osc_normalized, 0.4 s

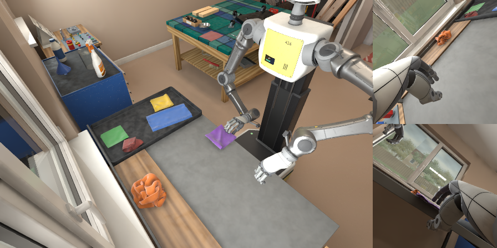R 419 -23 -7, 86 1 -50, 50 1 86, 53, tips 13 16 134, 25 86 135, 6 86 135, -11 87 131. L 616 375 201, 0 0 -100, -94 33 0, 30, tips 15 -28 135, 24 -74 136, 6 -74 135, -11 -74 132. Base. Camera 1142 609 1061, -37 -59 -72, -81 59 -7

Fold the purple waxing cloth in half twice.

[-0.034, 0.029, 0.176, 0.003, 0.172, 0.000, -0.38, -0.004, -0.047, 0.000, 0.000, 0.045, 0.000, 0.000, 0.039, 0.000, 0.000, 0.039, 0.000, 0.000, 0.000, 0.000, 0.000, 0.000, 0.000, 0.42, 0.000, 0.000, 0.000, 0.000, 0.000, 0.000, 0.000, 0.000, 0.000, 0.000, 0.000, 0.000, 0.000, 0.000, 0.000]
